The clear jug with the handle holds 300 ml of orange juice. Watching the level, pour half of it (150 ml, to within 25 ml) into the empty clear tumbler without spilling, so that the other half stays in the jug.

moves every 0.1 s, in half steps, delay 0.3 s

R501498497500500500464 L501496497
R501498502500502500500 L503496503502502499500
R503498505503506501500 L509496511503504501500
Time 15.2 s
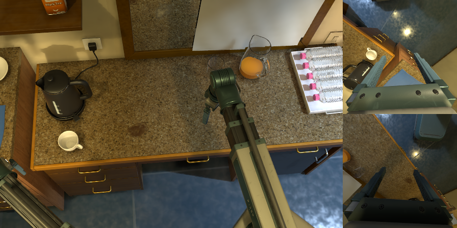C565 R549804393500600500437500423080e555741369 L380804328499600500437499423080e400741312

R503498512504510500500 L516496521505506502500
R506496517505512502500 L524496529507508501500
R506496522505516502500 L527496536509510500500
R505496526505518502500 L533496542511512499500
R508496532507522501500 L539494550512514501500
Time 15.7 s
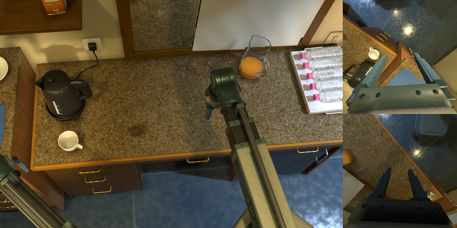C565 R549804395499600502432501427044e556741370 L383804332499600503433502425080e403741314

R510496535508524503500 L543494555513516500500
R512496541511528504500 L552492564515518500500
R515494546511532504500 L556492569516520501500
R515494548512532501500 L560490574519520502500
R518494549512534501500 L563488575518520501500
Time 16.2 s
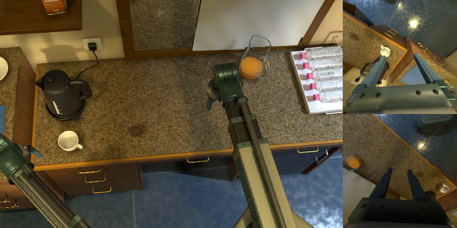C565 R551803404498600508419503441044e557741374 L392803345500599513425508435080e410741319

R520492548512534503500 L565488574518520501500
R520492548512534503500 L564486572518522501500
R522492547511534504500 L566484571518522501500
R524492546511534504500 L568484570518520501500
R525490546512534503500 L569482569518520501500
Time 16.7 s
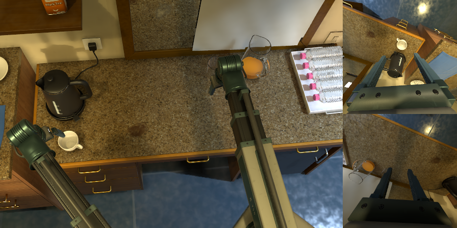C565 R556802419501598520404506473044e560741382 L410801368503596529413517454080e425741330

R527490545512534503500 L570480567518520501500
R529490544512534503500 L571480564518522501500
R531490543512534503500 L571478564518522501500
R530488541512532503500 L571478564518520501500
R530488541512534501500 L573478563518520501500
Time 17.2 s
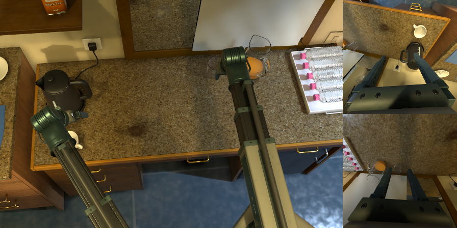C565 R563801432505596529400504506044e563741389 L429797387510590543405522476080e438741339

R531488539512534501500 L574476561518520501500
R535488537512534503500 L575476558518520501500
R536488534512534503500 L577474557518522501500
R536488534512534503500 L578474554518522501500
R535488532512534503500 L578474554518520501500
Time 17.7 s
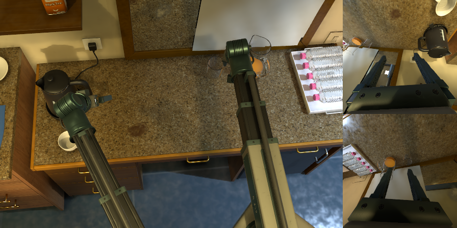C565 R571799443512593535406500534044e565741395 L447793403517583553403523496080e448741347

R537488532512534503500 L580472554518520501500
R538488529512534501500 L581472551518520501500
R537488527512534501500 L582472548518522501500
R537488527512534503500 L581472546518522501500
R538488524512534503500 L583470546520522500500
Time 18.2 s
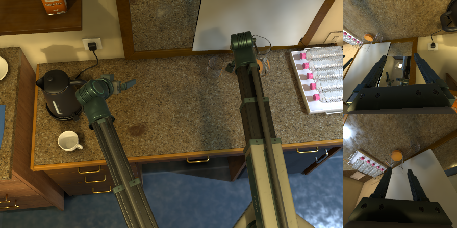C565 R582797453523589539424491564044e569741404 L471786421529573562404521521080e463741358

R537488523512534503500 L584470545520520500500
R536488521512534501500 L584470543519520502500
R537488518512532501500 L585470542518522501500
R536488516511532504500 L584470539518522501500
R535490515511532504500 L579472534518520501500
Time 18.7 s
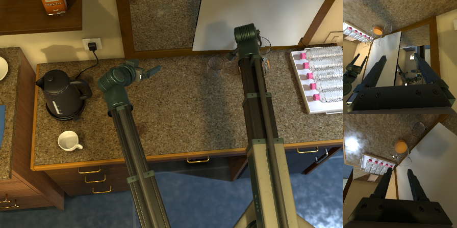C565 R592795461533586539449481584044e572741411 L494780434542562566411514543080e476741368

R532490512510530502500 L573472530516518501500
R527490510509526500500 L565474525515518500500
R521490508507522501500 L558478522513516499500
R518492505507518501500 L550480517511512499500
R517492503507516501500 L543482513509510500500
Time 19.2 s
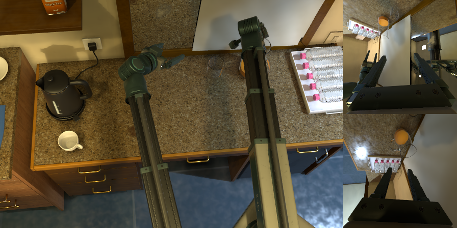C565 R600793465541583536473473592044e575741416 L513775443552554566419506559080e485741376

R514492502504514500500 L536484507509508500500
R511494499503510501500 L527488505507508501500
R506494499503506501500 L515490504
hold
R501494497 L503494497
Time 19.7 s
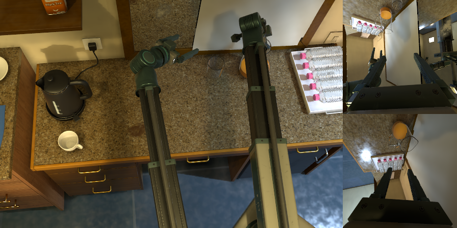C565 R604793467546582534488468594044e576741420 L525771448559548565426500567080e493741382

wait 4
L499494494
hold
L499494494500500500500
hold
hold
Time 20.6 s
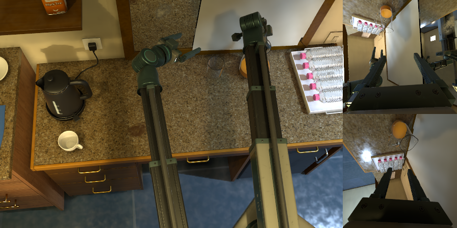C565 R605792467546582534489467594044e576741421 L526771448560547565427500568080e494741383

hold
R500496496 L501498497
R500502496e501508502 L501502497e501508502
R501510497e501516502 L501510497e501516502
R501520497e501526502 L500520496e500526500
R501526497e501532502 L500526496e500532500
R501534497e501538502 L501534497e501538502
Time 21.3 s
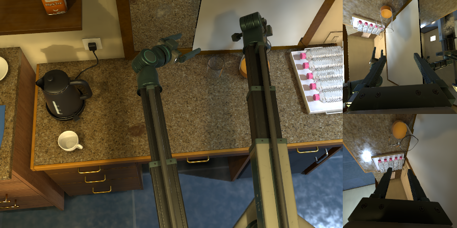C565 R605793467546582534490467594044e576742421 L527772448560547564427500568080e494742383

R501540497e502542504 L501540497e502542504
R500546496e504544505 L501546497e502544504
R500552496e505544506 L500552496e503544505
R501550497e505544506 L500550496e502544504
R499548498e503544505 L501546497e502544504
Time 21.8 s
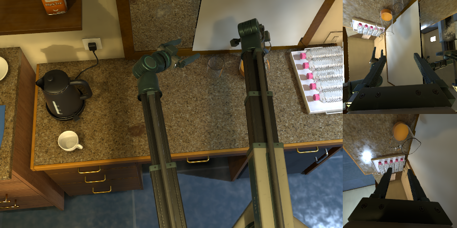C565 R605803467546582534490468594044e577753421 L527782448560547564427500568080e494753383

R498546496e499544503 L501544497e501544502
R498544496e499544503 L500542496e501544502
R501548497e502544504 L500546496e501544502
R501548497e502544504 L499546498e500544504
R501548497e502544504 L501546497e500544504
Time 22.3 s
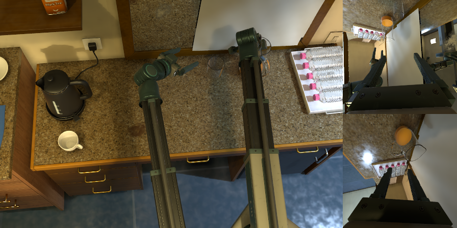C565 R605816467545583533490468594044e577765421 L527795448560548564427500568080e494765383

R498548496e501544502 L501544497e501544502
R498548496e501544502 L500544496e501544502
R501548497e501544502 L500546496e501544502
R501544497e501544502 L501542497e501544502
R501544497e500544500 L501542497e499544503
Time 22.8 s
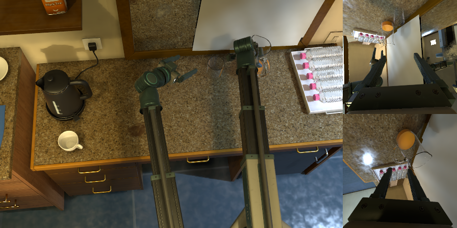C565 R605829467545583533490468594044e577778421 L527807448560549564427500568080e494778383

R499546498e501544502 L499544498e499544503
R501548497e502544504 L498548496e500544504
R501548497e502544504 L501546497e501544502
R500546496e501544502 L501544497e501544502
R498546496e501544502 L501544497e501544502
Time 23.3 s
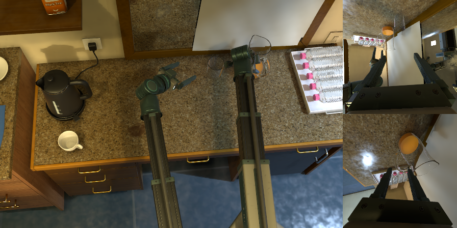C565 R605841467545583533490468594044e577790422 L526820448560548564427500568080e494790383

R499548498e502544504 L500544496e501544502
R501546497e502544504 L500544496e501544502
R501544497e501544502 L499542498e499544503
R501546497e501544502 L499544498e500544504
R499548498e502544504 L501546497e501544502
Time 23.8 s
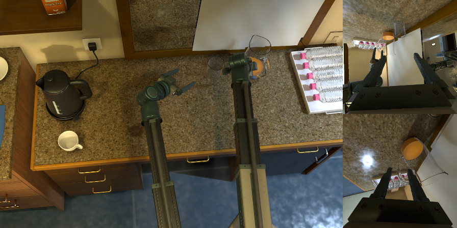C565 R605854467545583533490468594044e577803421 L527832448560549564427500568080e494803383

R501546497e502544504 L501544497e501544502
R501542497e498544501 L501540497e500544500
R499534498e495544498 L499534498e497544499
R499526498e495536498 L501524497e497536499
R501514497e500522500 L500514496502500499500e500522500
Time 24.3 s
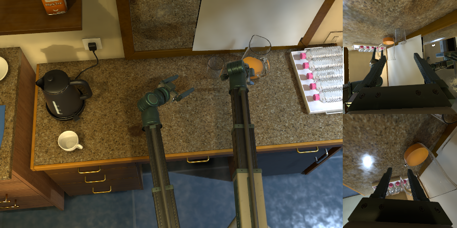C565 R605866467545583533490468594044e577815421 L526845448560548564427500568080e494815383

R501504497e501510502 L500504496e500510500
R501498497
L499496498
hold
hold
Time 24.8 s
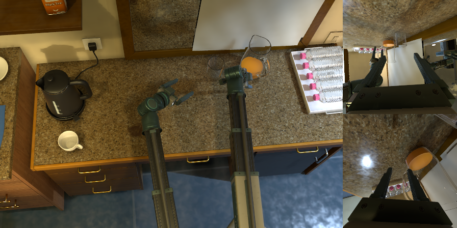C565 R605872467546582534489467594044e576821421 L527850448560547565427500568080e494821382

R511494506501500497500
R526492512500502496500
R540492519500502496500
R549492521500500496500
R556492521
R557494518
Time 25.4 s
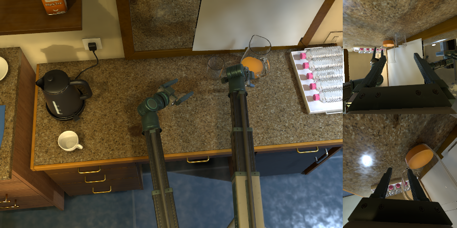C565 R609872469548581533490468594044e578821423 L526850448560547565427500568080e494821382

R546496514
R535494508
R517494503
hold
hold
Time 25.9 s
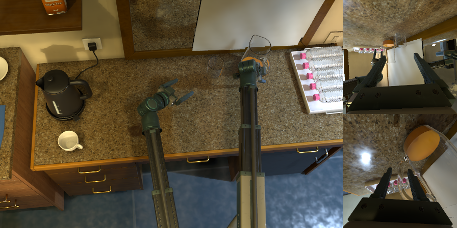C565 R623872475549581533489468594044e590821429 L526850448560547565427500568080e494821382

R500494496500502500460
R501496497500500500460
R501496497500500500460
R501494497
R499494498502500499469
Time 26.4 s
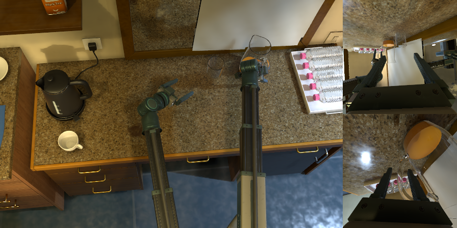C565 R624872475549581533489468594044e591821429 L526850448560547565427500568080e494821382

hold
hold
hold
hold
hold
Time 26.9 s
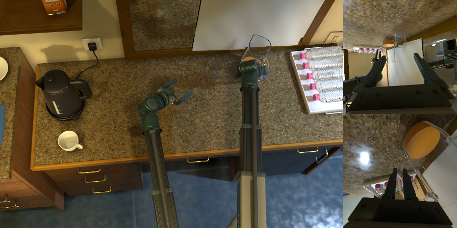C565 R623871476549580535489467594015e591821429 L526851448560547565427500568080e494821382

hold
hold
R502492495 L501490497
R502480495e502484508 L501478497e501484502
R502462495e501468506 L501460497e499468503
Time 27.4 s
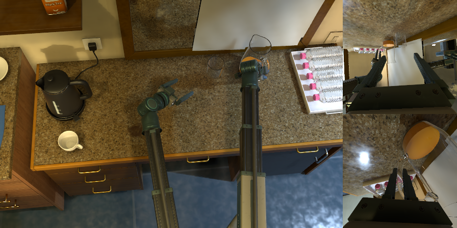C565 R623871476549580535489466593015e591821428 L526851448560547565427500568080e494821382

R501444497e499458503 L500446496e498458501
R498434501e497454493 L500440496e498454501
R497430497e494456487 L498442496e498456501
R497440497509500505500e499456489 L498450496e500456504
R498458496e504468494 L500466496e503468505
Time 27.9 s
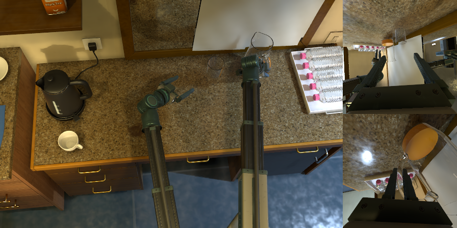C565 R624863475551580531489470595015e590812430 L527842448561546565427500568080e494812382

R501476497509500505500e506488499 Le502488504
R499488498e502502499
Re501504502
hold
hold
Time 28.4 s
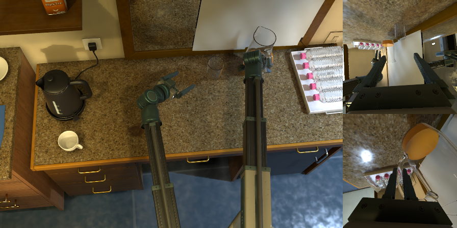C565 R624856475550580533489468594015e591805429 L527835448560547564427500568080e494805382

R498484496 L500490496
R498476496e497490499 L501482497e500490504
R498468496e497482499 L501474497e500482504
R498468496e503482503 L500474496e500482504
R499478498508500503500e503492503 Le499492503
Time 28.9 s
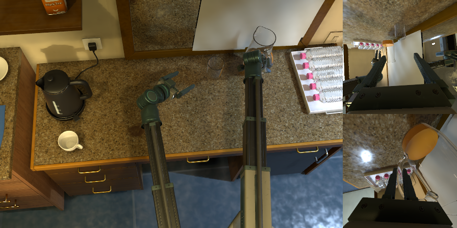C565 R624856475550580532489468594015e591805429 L527835448560547564427500568080e494805382

Re503500503
hold
hold
hold
R496490491503498501500
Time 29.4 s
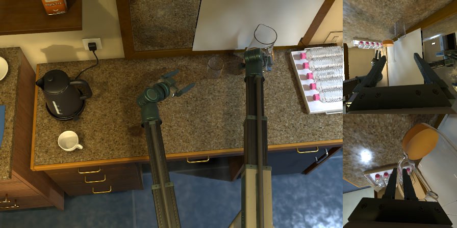C565 R624853475550580533490468594015e591802429 L527832448560547564427500568080e494802382

R494492483500496500500
R492492477495494498500
R492492473492492497500
R488494468489488494500
R486492465484488494500
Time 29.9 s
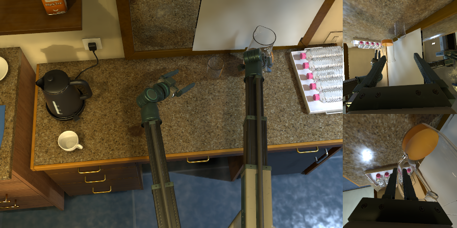C565 R623853473550581530486473595015e590802428 L527832448560547564427500568080e494802382

R483490464483486492500
R482488466482484490500
R481484469480484490500
R483480473481484487500
R480478476481484487500
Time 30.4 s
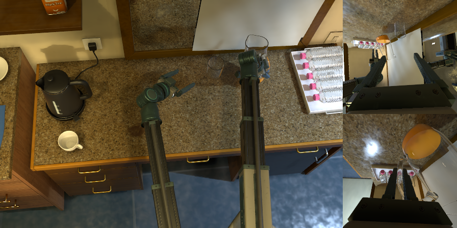C565 R619854464554582519472496596015e585802426 L527832448560547564427500568080e494802382

R479476479482486489500
R479474483483486486500
R478470486483486486500
R476468487482486484500
R473466490480488485500
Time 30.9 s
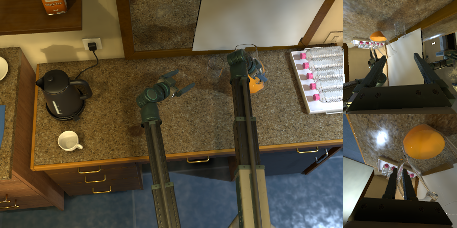C565 R614850459565575509460523589015e575802427 L527832448560547564427500568080e494802382

R473462495481490482500
R472460497481490482500
R473458499481490482500
R475456503481492482500
R477454506481494482500
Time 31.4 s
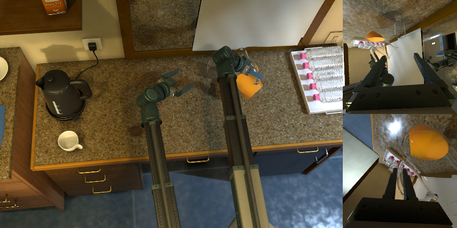C565 R608842457578563502458550576014e562802431 L527832448560547564427500568080e494802382

R477454508483496482500
R484458508484496485500
R488462508488498488500
R491468504491500491500
R493474503496500495500
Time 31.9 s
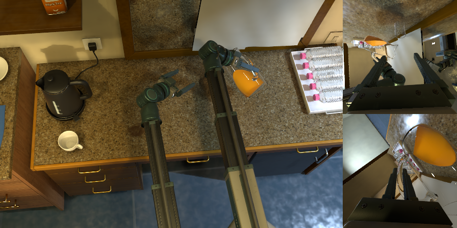C565 R602832460588547495465571562014e551802437 L526832448560547564427500568080e494802382

R496482500497500497500
R497486499497500499500
R499490498498500501500
R500490496498500501500
R500490496
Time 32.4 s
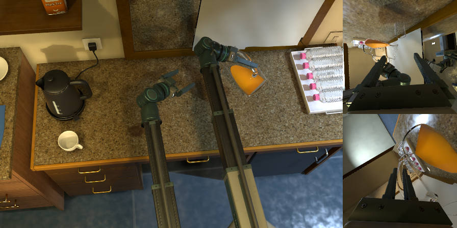C565 R601828461591541493470577557014e549802441 L527832448560547564427500568080e494802382

hold
hold
R498490496500500500500
hold
hold
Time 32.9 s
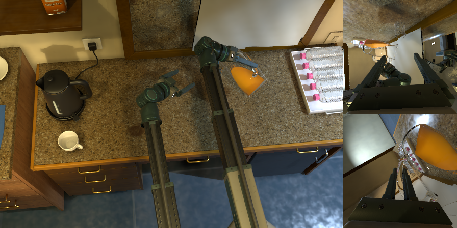C565 R601829461591541492470577556014e549802441 L527832448560547564427500568080e494802382

hold
R500498496e499510503 L499502498e500510504
R500514496e499524503 L499518498e500524504
R499530498e499538503 L500534496e500538504
R499536498e499544503 L500540496e501544502
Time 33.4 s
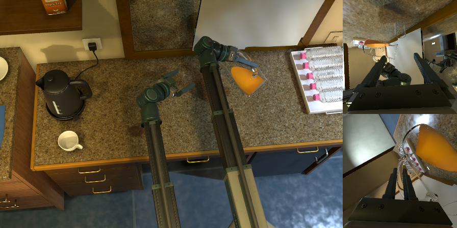C565 R601829461591541492470577556014e549802441 L527832448560547564427500568080e494802382

R498530496e498542501 L500534496e499542503
R500516496e498528501 L501520497e499528503
hold
hold
R498488496 L500492496
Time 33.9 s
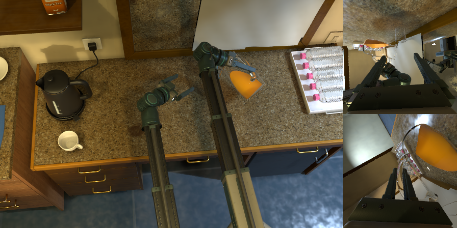C565 R601839461591541492470577556014e549812441 L526842448560547564427500568080e494812382

hold
hold
hold
hold
hold
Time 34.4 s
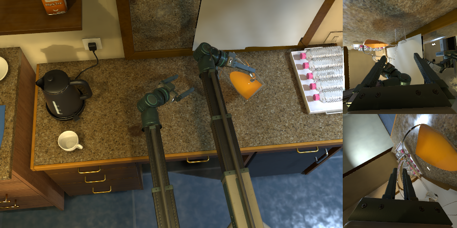C565 R601839461591541492470577556014e549812441 L526842448560547565427500568080e494812382

hold
hold
R491482500496500495500
R481474502492500493500
R476472505494500492500
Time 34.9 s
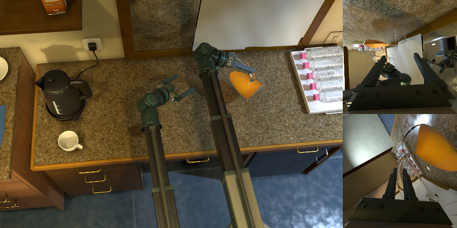C565 R601839461591541492470577556014e549812441 L526842448560547565427500568080e494812382

R478474506494498492500
R486474504492500493500
R493476503495500494500
R496478502497500495500
R496480500496500495500
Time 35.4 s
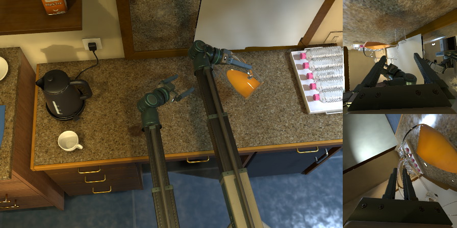C565 R596834463593534489475583549014e543812445 L526842448560547565427500568080e494812382

R497482497496500495500
R497482497
R499482498498500496500
R499484498497500497500
R499486498498500496500
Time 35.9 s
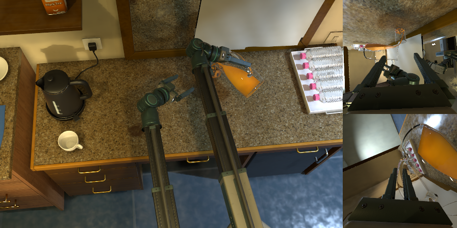C565 R595832464595530488478586547014e541812446 L526842448560547565427500568080e494812382

R498486496
R498486496498500496500
R498486496
R499486498
R499486498498500496500
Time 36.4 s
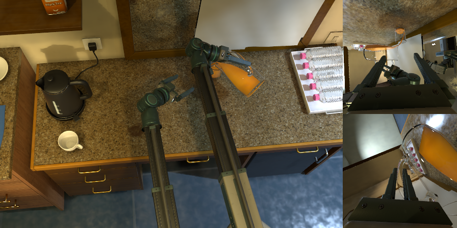C565 R595831464595528488480587545014e541812447 L526842448560547565427500568080e494812382

hold
R498486496
R498486496498500496500
hold
R498488496
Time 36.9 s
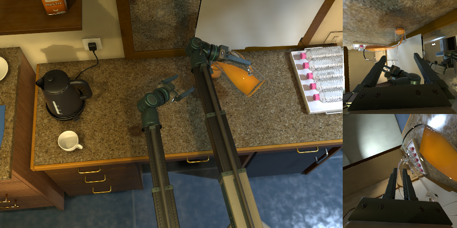C565 R595830464595527487481588544014e541812447 L526842448560547565427500568080e494812382

R498486496498500496500
hold
hold
R499486498498500496500
hold
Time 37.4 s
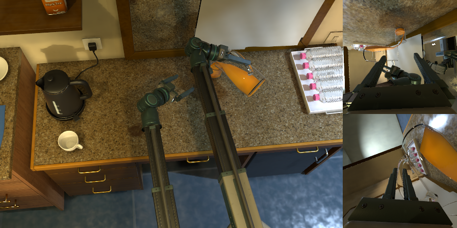C565 R594829464596526487482589543014e540812448 L526842448560547565427500568080e494812382

hold
hold
hold
hold
hold
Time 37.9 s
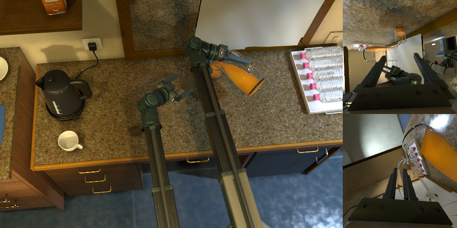C565 R594829465596525487483589542014e540812448 L526842448560547565427500568080e494812382

hold
hold
hold
hold
R498488496
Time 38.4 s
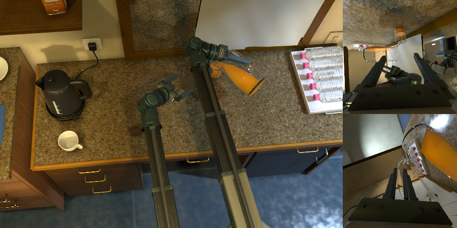C565 R594829465596525487483589542014e540812448 L526842448560547565427500568080e494812382

R498486496498500496500
R499484498497500497500
hold
R499488498499500498500
hold
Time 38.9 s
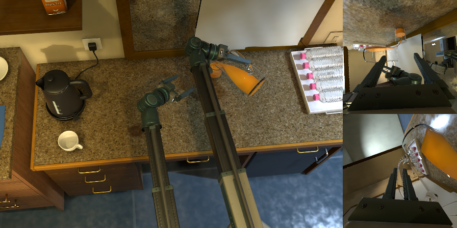C565 R594828465596524486483590541014e540812448 L526842448560547565427500568080e494812382

hold
hold
hold
hold
hold
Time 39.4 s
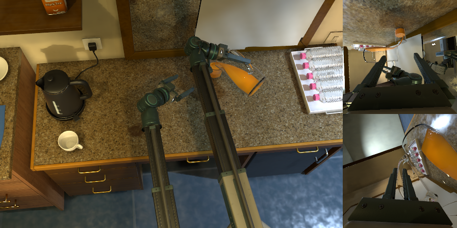C565 R594828465596524486484590541014e540812449 L526842448560547565427500568080e494812382

hold
R498488496
hold
R500490496
R507504490507500506500
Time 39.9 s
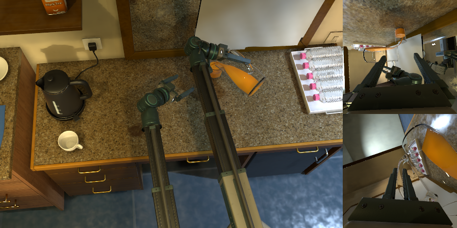C565 R594828465596524486484590541014e540812449 L526842448560547565427500568080e494812382

R512522483515500513500
R515532480518500516500
R515534480519500518500
R514532483519502518500
R511526486516500515500
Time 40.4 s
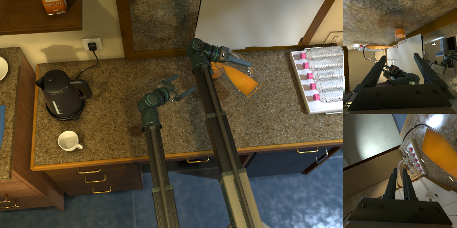C565 R596834463594533489476584549014e543812444 L526842448560547565427500568080e494812382

R505512491510500508500
hold
hold
hold
hold
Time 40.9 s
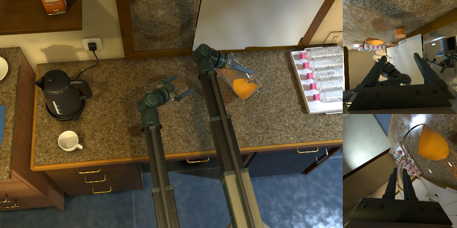C565 R599841460589545494467574559014e548812439 L526842448560547565427500568080e494812382

hold
R499492494
R501490493
hold
R500492496
